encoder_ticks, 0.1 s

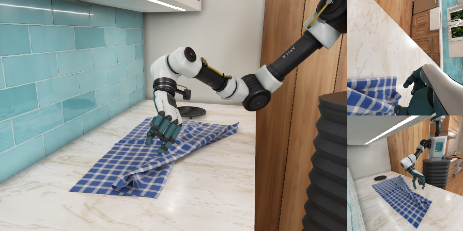R joints 21 34 99 69 -87 -97, 521 -312 97, 56 -2 -83, -11 99 -9, 25, tips 15 19 124, 15 74 125, 6 43 74, -10 40 66, -22 39 59. Torso joints 458. Camera 825 321 376, -47 -84 -27, -87 49 0
2282,2431,3169,2830,1057,950,25,15,19,124,15,74,125,6,43,74,-10,40,66,-22,39,59,458

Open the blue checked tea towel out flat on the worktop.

2350,2413,3047,2912,1039,804,25,15,19,124,15,74,125,6,43,74,-10,40,66,-21,39,59,458
